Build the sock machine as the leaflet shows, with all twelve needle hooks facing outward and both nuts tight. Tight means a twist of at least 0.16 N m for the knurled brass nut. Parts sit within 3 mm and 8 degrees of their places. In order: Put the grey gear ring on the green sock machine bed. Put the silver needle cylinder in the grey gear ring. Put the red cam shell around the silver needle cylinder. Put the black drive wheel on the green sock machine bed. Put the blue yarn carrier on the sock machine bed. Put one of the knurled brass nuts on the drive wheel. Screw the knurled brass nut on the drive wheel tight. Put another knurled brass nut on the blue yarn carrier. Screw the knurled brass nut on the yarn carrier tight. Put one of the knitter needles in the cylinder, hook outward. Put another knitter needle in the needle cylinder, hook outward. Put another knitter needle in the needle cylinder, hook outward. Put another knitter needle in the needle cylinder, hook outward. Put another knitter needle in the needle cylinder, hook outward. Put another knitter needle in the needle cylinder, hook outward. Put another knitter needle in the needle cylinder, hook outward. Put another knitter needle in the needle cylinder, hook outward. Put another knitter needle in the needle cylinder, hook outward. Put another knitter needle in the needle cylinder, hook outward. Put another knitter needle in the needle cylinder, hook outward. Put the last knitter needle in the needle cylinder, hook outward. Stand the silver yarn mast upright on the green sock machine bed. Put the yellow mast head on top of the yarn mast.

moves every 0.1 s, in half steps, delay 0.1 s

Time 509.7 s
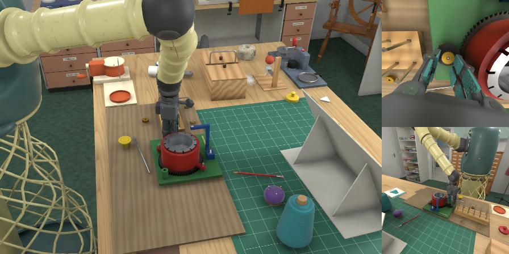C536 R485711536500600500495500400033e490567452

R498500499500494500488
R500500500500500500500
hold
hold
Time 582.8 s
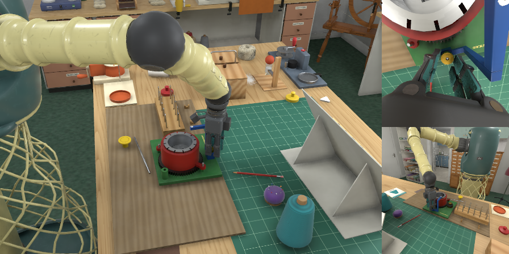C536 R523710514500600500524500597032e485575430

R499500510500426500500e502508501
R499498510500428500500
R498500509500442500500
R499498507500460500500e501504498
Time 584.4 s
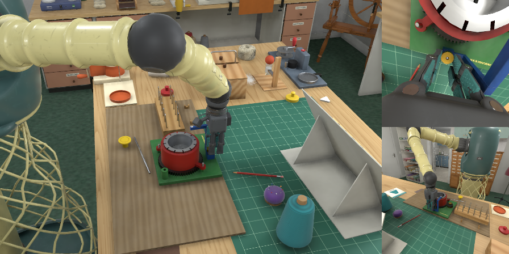C536 R524710516499600500486500599026e485576431

R498500496500548500500
R498500496500548500500e498500496
R497500495500548500500
R497502495500546500500
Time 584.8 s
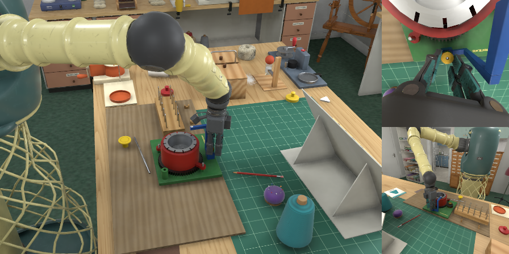C536 R523710514499600500521500598026e485575431

R495502496500546500500e498498499
R495500496498548499500
R495500496498548499500e497498497
R495502496500546500500
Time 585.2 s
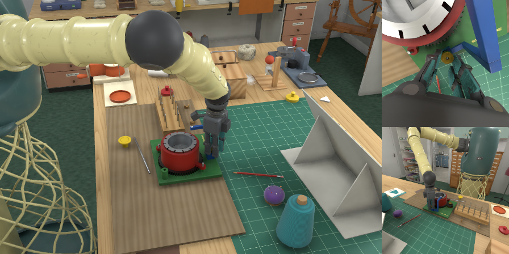C536 R523710513500600500554500584026e484574430

R494502498500546500500
R493500496500548500500e500496500
R493502496500548500500
R491502498500546500500
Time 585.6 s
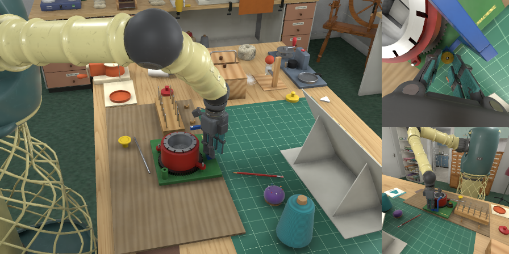C536 R522710512500600500580500560026e484573430

R493500499499546502500e500498500
R493502499499548502500
R493502499500548500500
R492502501500544500500e500498500
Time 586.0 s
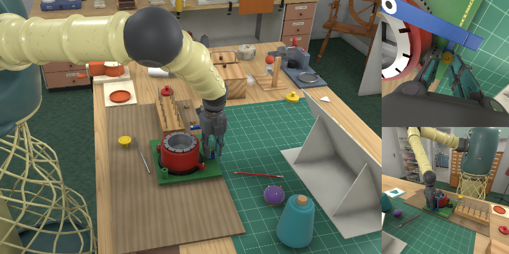C536 R521710512500600500596500528026e484572430

R494502500500536500500
R494502500500524500500
R496502502499512502500
hold
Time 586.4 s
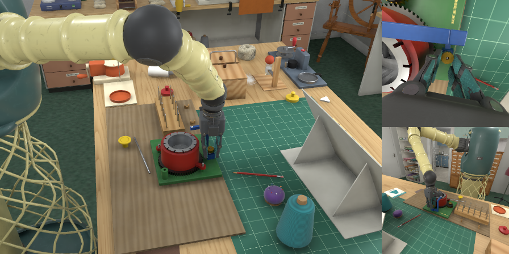C536 R520710512500600500600500504026e484571430

R497502500500500500500
hold
hold
R499500502
R499500502499498502514
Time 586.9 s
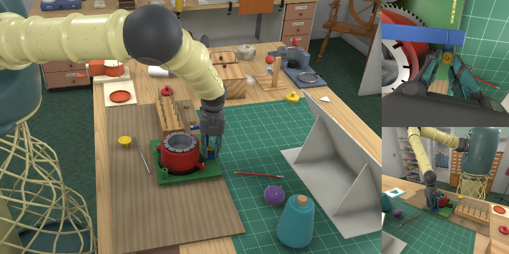C536 R520710512500600500600500504026e484571430

R499500502500500500506
R499500502500500500500
hold
R499498502
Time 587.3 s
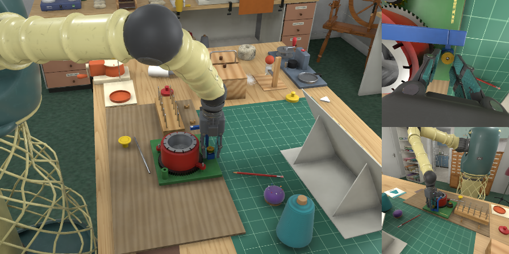C536 R520710512500600500600500504033e484571430

hold
R499498502500496500500
R502500501500482500500
R504500501500466500500e498508496
R506500502500446500500
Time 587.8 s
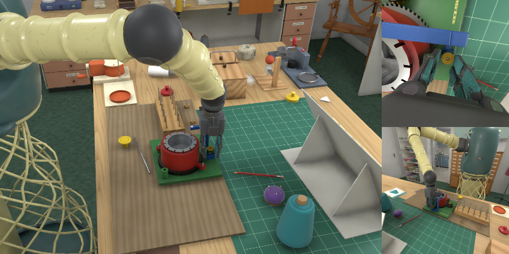C536 R520710512500600500599500513033e484572430

R506498502500432500500e501508496
R509498505500428500500
R508502507500428500500e503510500
R506502508500426500500
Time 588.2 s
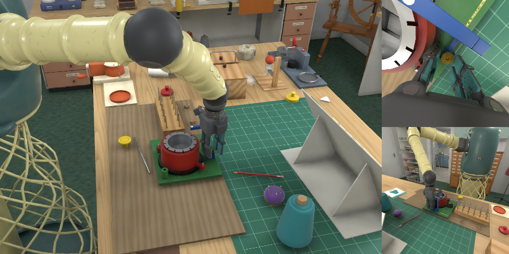C536 R522710512500600500585500553033e484573430

R506498508500426500500e502508501
R505498510500426500500
R502498507500426500500e502508501
R501498508500426500500
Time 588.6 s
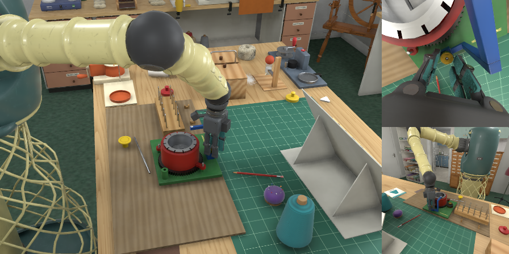C536 R523710514500600500544500590033e484575430

R499500510500426500500e502508501
R501500511500424500500
R499500510500428500500e503508503
R498498509500444500500
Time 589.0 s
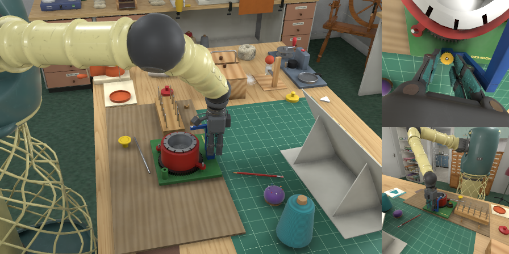C536 R523710516500600500489500599033e485576431

R498500506500462500500
R499498504500480500500
R500498503500492500489
hold
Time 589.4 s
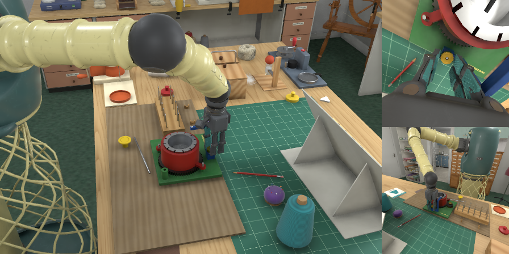C536 R523710517499600499459500591033e485577432

hold
hold
R499500502500504500500
R500500500500512500500
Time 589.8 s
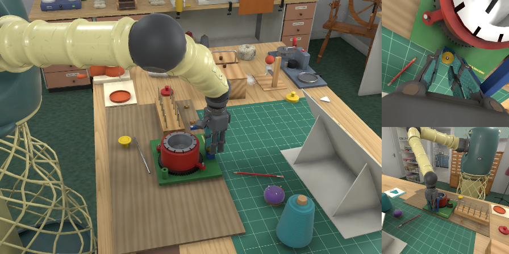C536 R523710517500600499459500591025e485576432

R498500499501522498500
R500500497501534498500e498502493
R501500496500544500500
R500500494500548500500
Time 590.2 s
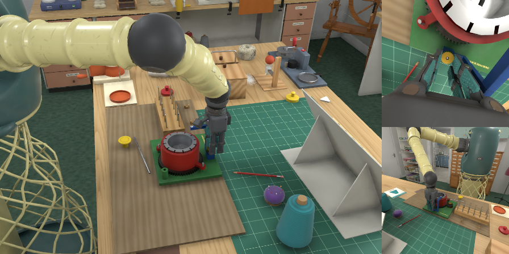C536 R524710516500600500482500598025e485576431

R498500496500548500500e498500496
R498500496500546500500
R498500496500546500500
R497500495500548500500e498498499
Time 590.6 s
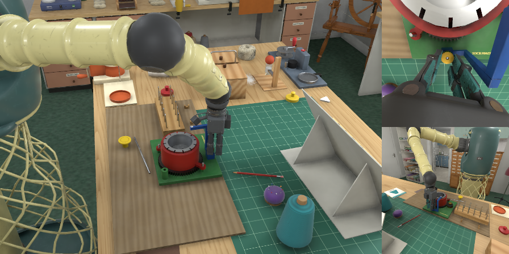C536 R524710515500600500512500599025e485576430

R495500496500548500500
R495500496500546500500
R495500496500546500500e498500499
R494500498500548500500
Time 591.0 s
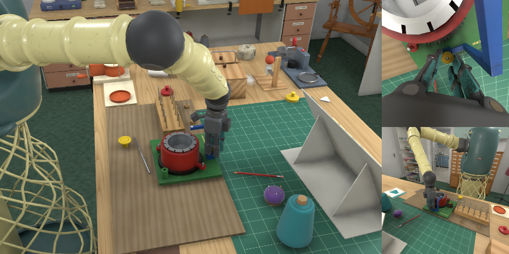C536 R523710513500600500550500587025e484575430

R494500498500548500500
R494500498500546500500e498498499
R494500498500546500500
R493500499500546500500
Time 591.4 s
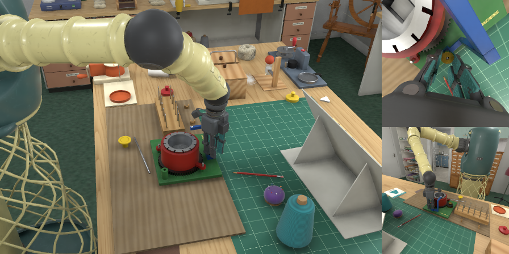C536 R522710513500600500574500567025e484574430

R491502498500548500500e500498500
R491500498500548500500
R492500501500546500500
R492502501500546500500e500498500
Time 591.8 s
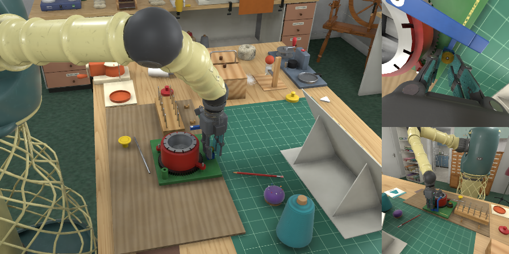C536 R521710512500600500593500537025e484573430

R492500501500544500500
R493500502500536503500
R493502502500526503500
R495500503500512500500
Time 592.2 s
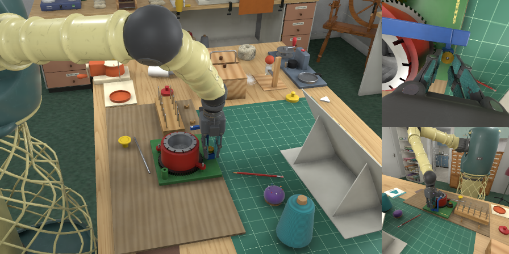C536 R520710512500600500600500507025e484572430

R496500502
hold
hold
hold
R497500503500500500515
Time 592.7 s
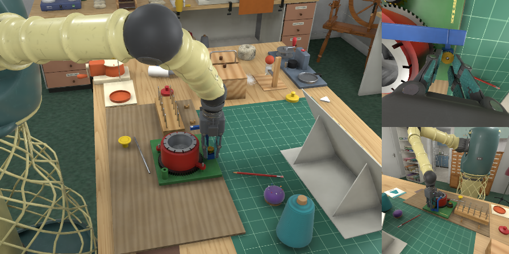C536 R520710512500600500600500504025e484571430

R497500503500500500507
hold
hold
R500498500500496500500
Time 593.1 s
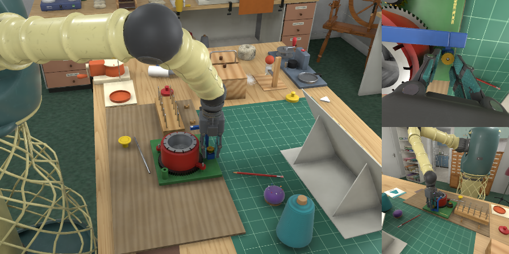C536 R520710512500600500600500504032e484571431

R500498500500482500500e500508494
R504498501500464500500
R506500502500446500500
R507500504500434500500e501508498
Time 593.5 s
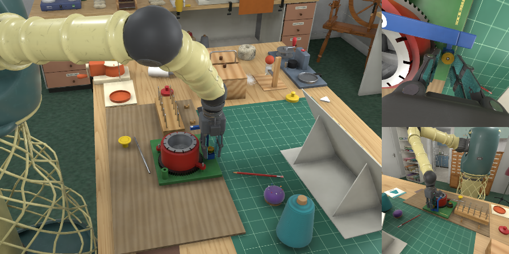C536 R521710512500600500596500528032e484572430

R506500505500428500500
R506500505500426500500e501510498
R508498507500424500500
R506498508500426500500e502510501
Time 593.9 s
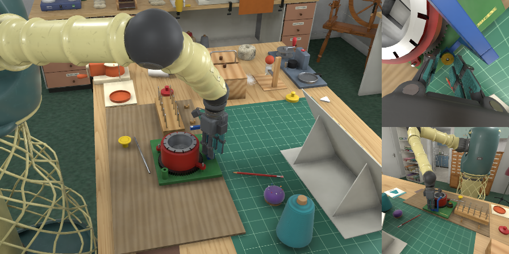C536 R522710513500600500567500574032e484574430

R505498510500426500500
R503500508500426500500e503508503
R502498510500426500500
R502500510500426500500e503508503
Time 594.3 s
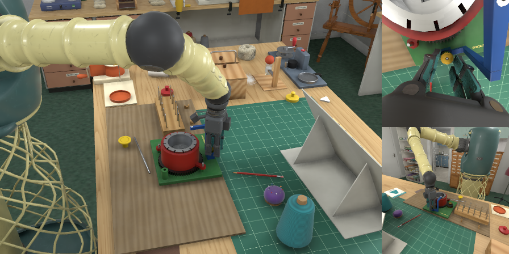C536 R523710514500600500524500597032e484575430

R499500510500426500500
R498500509500428500500e502508501
R498500509500442500500
R498500506500460500500
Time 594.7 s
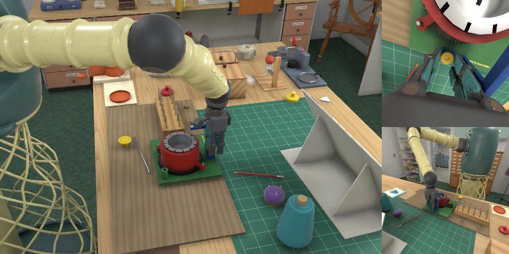C536 R523710516499600500467500594032e485577431

R499498504500480500500
R500498503500494500489
hold
hold
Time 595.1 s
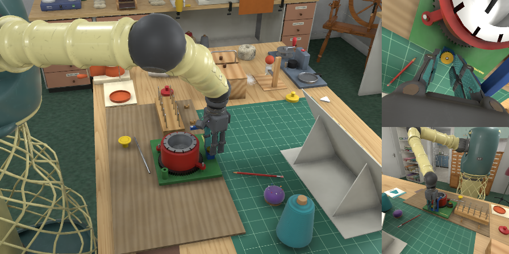C536 R523710517499600500458500591027e485577432

hold
R499500502500502500500
R499500502500512500500
R498500499500522500500e500502494
R500500497500534500500
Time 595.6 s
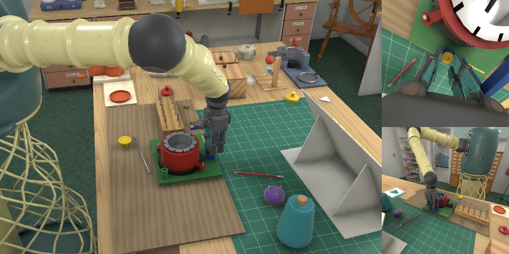C536 R523710516499600500464500593026e485577431

R500500497500544500500
R498500496500548500500e497498497
R498500496498548499500
R498500496500548500500e498500496
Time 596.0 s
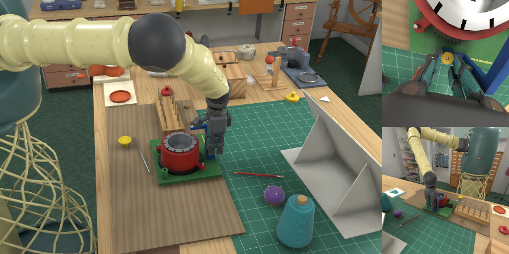C536 R524710515499600500495500600026e485576431

R498500496500548500500
R495500496500548500500
R495500496500548500500e498498496
R495500496500546500500
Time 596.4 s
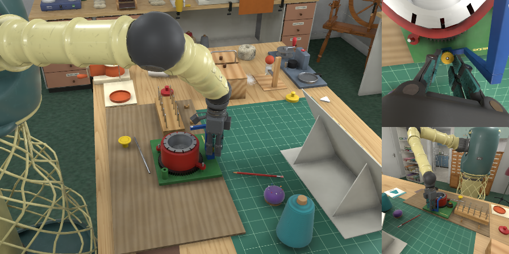C536 R523710514500600500526500597026e485575431

R494500498500546500500
R494500498500548500500e498498499
R494500498500548500500
R493500496500548500500e497500497
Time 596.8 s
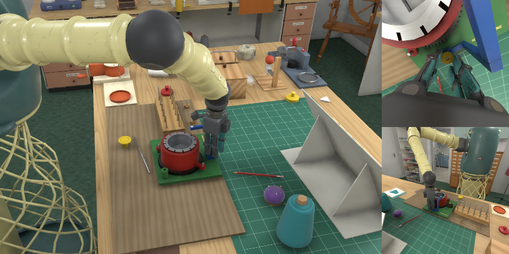C536 R523710513500600500561500579026e484574430

R491500498500548500500
R493500499500546500500
R493500499499546502500e500498500
R493500499499548502500
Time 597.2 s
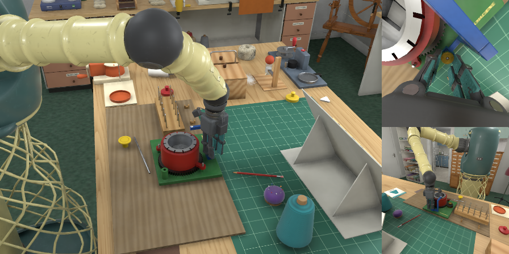C536 R522710512500600500582500557026e484573430

R492500501500548500500
R492500501500546500500e500496500
R492500501500544500500
R493500502502536501500
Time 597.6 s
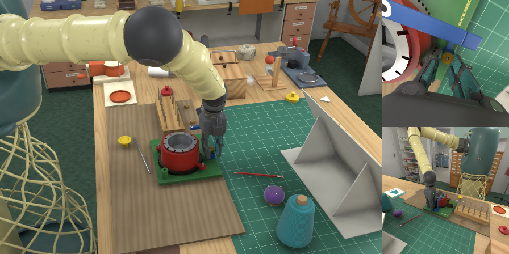C536 R521710512500600500598500520026e484572430

R493500502502526501500
R496500502500514500500
hold
hold
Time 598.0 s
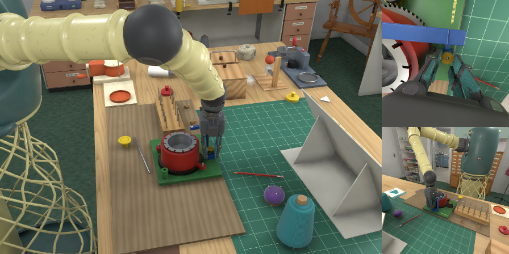C536 R520710512500600500600500504026e484571430

hold
R497500503500498500515
R497500503500498500506
hold
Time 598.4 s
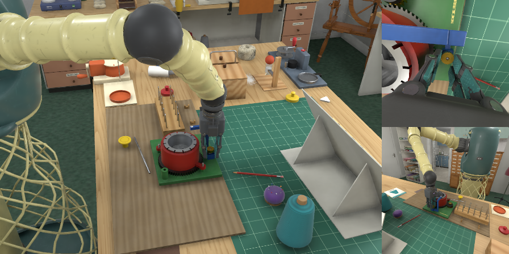C536 R520710512500600500600500504035e484571430

hold
hold
hold
R500498500
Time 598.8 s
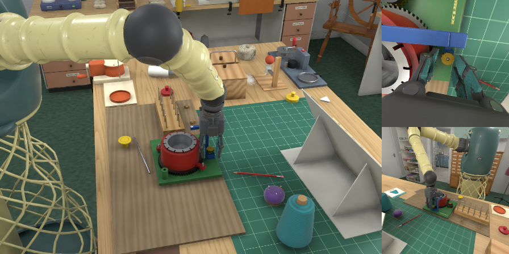C536 R520710512500600500600500504035e484571431

hold
R500498500500498500500
R500500500500484500500e500508494
R503500503500466500500
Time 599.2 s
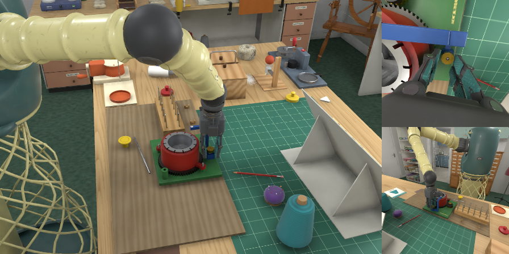C536 R520710512500600500600500509033e484572430

R506500502500446500500
R507500504500432500500e501508498
R506500505500426500500
R506500505500426500500e501510498
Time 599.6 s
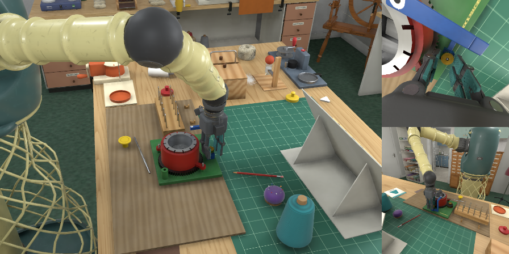C536 R521710512500600500588500547033e484573430

R508498507500426500500
R506498508500426500500e502508501
R505498510500426500500
R503500508500426500500e503508503
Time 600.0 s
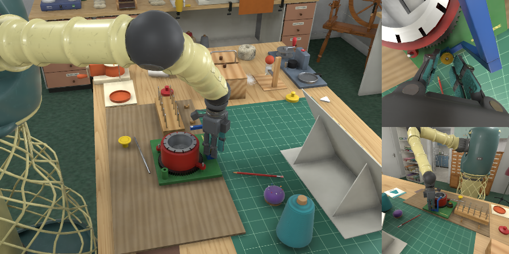C536 R523710514499600500544500590033e484575430

R502498510500426500500
R499500510500426500500e503508503
R499500510500426500500
R499500510500428500500e502508501
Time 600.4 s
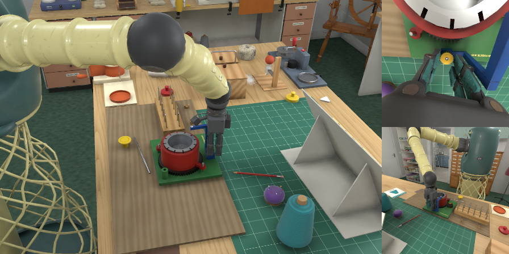C536 R523710516499600500489500599033e485576431

R499498510501442498500
R498498506500460500500
R497498503500480500500
R499500502500494500489
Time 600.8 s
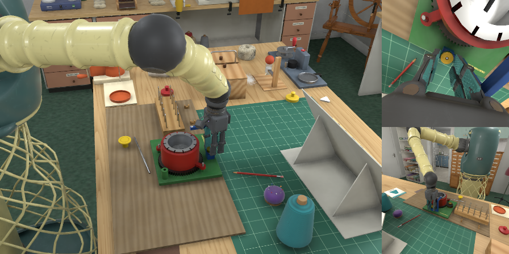C536 R523710517499600500459500591033e485577431

hold
hold
hold
R499498502500502500500
R499498502500512500500
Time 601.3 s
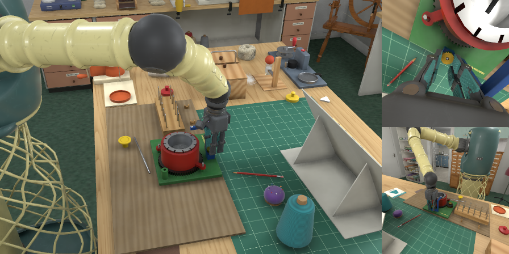C536 R523710517499600500458500591025e485577432

R500498500500524500500e500502497
R500498500500534500500
R500498497500542500500
R500498497500548500500e498498496
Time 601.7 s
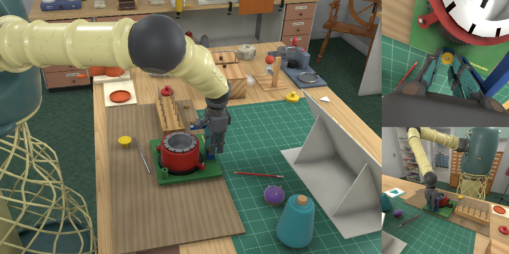C536 R523710516499600500477500597025e485576431

R500498497500548500500
R498498496500548500500
R498498496500548500500e497498497
R498498496498548499500
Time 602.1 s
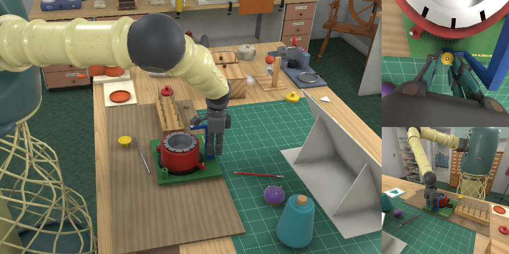C536 R523710515499600500512500599025e485576431

R497498497500548500500
R497500497500548500500e500498497
R495500496500548500500
R495500496500548500500
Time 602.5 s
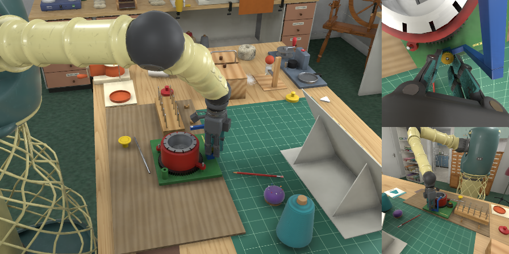C536 R523710514500600500546500589025e484575430

R495500496500546500500e498498496
R494500498500546500500
R494500498500548500500
R494500498500548500500e498498499
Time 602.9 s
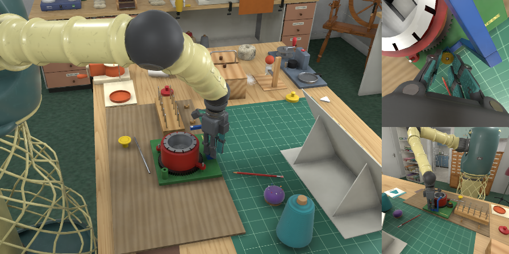C536 R522710513500600500574500567025e484573430

R493500499500546500500
R493500499500546500500
R493500499499546502500e499498502
R492500501499548502500
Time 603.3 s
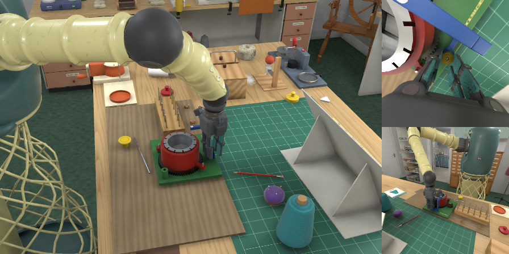C536 R521710512500600500591500541025e484573430

R492500501500546500500
R493500502500536500500e500498500
R493500502500524500500
R496500502500512500500
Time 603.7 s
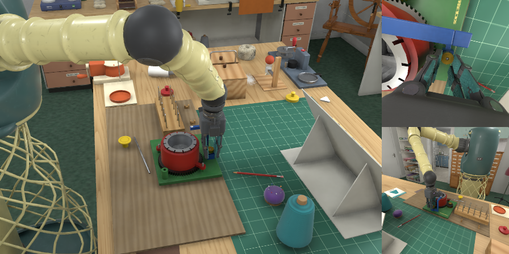C536 R520710512500600500600500507025e483572430

hold
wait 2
R497498503500498500514
R497498503500498500507
hold
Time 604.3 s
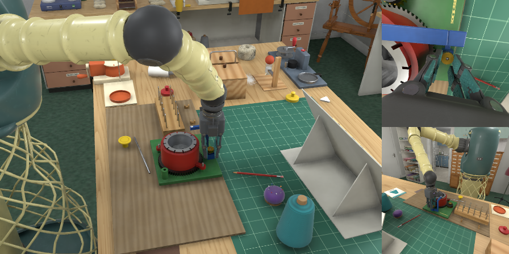C536 R520710512500600500600500504025e483572430

hold
hold
hold
R500500500500498500500
R503500500500484500500
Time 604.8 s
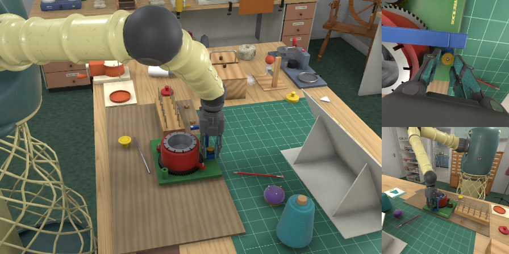C536 R520710512500600500600500504032e484572430

R504500501500464500500
R506498502500446500500e501508496
R507498504500432500500
R507500504500426500500e501510498
